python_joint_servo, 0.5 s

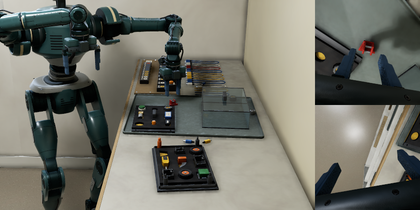R joints 111 22 -92 87 -71 97 -114, 465 -64 269, 0 0 -100, 0 100 0, 110. L joints 76 83 -86 115 84 -82 28, 370 388 65, 1 0 -100, 9 100 0, 44. Torso joints 355. Base. Camera 2047 -583 772, -82 44 -37, 47 88 0
right.servo_j([1.932, 0.387, -1.602, 1.518, -1.240, 1.692, -1.994])
right.gripper.move(0.110)
left.servo_j([1.322, 1.440, -1.494, 2.013, 1.463, -1.425, 0.495])
left.gripper.move(0.044)
torso.move(0.355)
base.move(0.000, 0.000, 0.000)

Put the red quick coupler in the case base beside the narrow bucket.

left.servo_j([1.281, 1.424, -1.516, 1.994, 1.431, -1.378, 0.497])
